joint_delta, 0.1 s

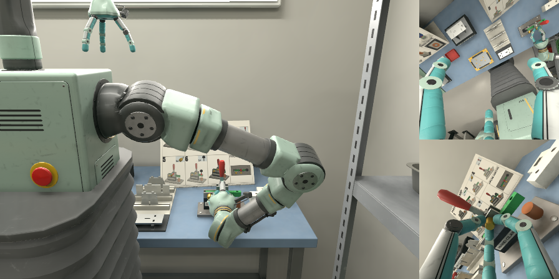R joints 19 71 -91 113 -49 -92 -17, 399 -389 95, 100 -1 0, 0 0 -100, 16, tips 0 -15 146, 15 8 146, -14 8 146. L joints 140 1 -108 57 -88 133 -84, 453 -11 584, 0 0 -100, 0 -100 0, 142, tips 0 82 147, 71 -41 147, -71 -41 147. Torso joints 476. Base. Camera -512 -348 554, 96 0 -28, 0 -100 0

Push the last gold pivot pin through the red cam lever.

R495501500503499494502519t500489500i510506500m490506500 L501501501502500500501500 B500500500
